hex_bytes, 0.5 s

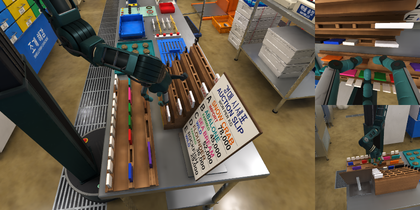R -15 485 464, -6 98 17, -40 13 -91, 29, tips 0 -23 152, 20 12 153, -20 11 153. Base. Camera 1411, -2 75 66, 100 3 0

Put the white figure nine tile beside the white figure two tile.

78FDFA7B76469407FDCD3800800800800800800800800800800800800
